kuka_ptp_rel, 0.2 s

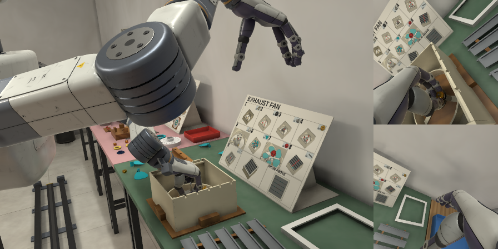R joints 100 29 -66 86 -114 98 -129, 623 -124 1260, 0 0 -100, 100 0 0, 96, tips 15 -12 123, 21 106 124, 4 106 125, -13 107 122, -28 104 102. L joints 59 28 -91 116 20 -102 97, 471 82 863, 3 13 -99, -97 -24 -6, 8, tips 14 -35 124, 24 -60 126, 6 -56 124, -10 -40 64, -21 -39 57. Torso joints 731. Base. Camera 353 -763 1346, 14 95 -29, 98 -17 -8

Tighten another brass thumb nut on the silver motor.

R: PTP_REL {A1 -0.06, A2 0.14, A3 0.04, A4 -0.06, A5 0.04, A6 -0.09, A7 -0.15}
L: PTP_REL {A1 2.85, A2 8.09, A3 -2.71, A4 3.57, A5 1.03, A6 19.04, A7 -13.31}
L: GRIP(0.0)
L: SET_index({index_x -0.3, index_y 1.2, index_z -0.2})
L: SET_ring({ring_x 0.0, ring_y 0.1, ring_z -2.4})
L: SET_little({little_x 0.5, little_y -0.1, little_z -1.3})
